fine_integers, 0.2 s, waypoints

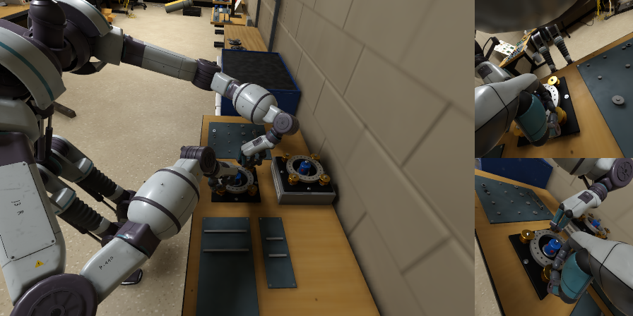R 577 -102 852, -2 0 -100, 85 53 -1, 0, tips 24 43 134, 27 70 135, 9 56 79. L 695 22 853, 0 -1 -100, 98 21 0, 0, tips 24 -42 134, 27 -69 135, 9 -56 79. Base. Camera 548 -707 1554, 9 74 -66, 100 -5 8
57733,-10218,85205,-15086,-27356,106,0,2396,4330,13350,2715,7017,13513,888,5599,7924,69490,2220,85273,19673,24369,-88,5,2405,-4205,13382,2727,-6906,13528,892,-5594,7906,0,0,0

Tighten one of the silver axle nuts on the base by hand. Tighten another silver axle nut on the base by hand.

57651,-10123,85005,-20926,-23340,93,0,2531,5289,12925,2812,6370,13192,886,5600,7913,69285,2232,85073,24621,19469,-14,0,2479,-5119,12951,2828,-6229,13204,889,-5596,7893,5,4,-2
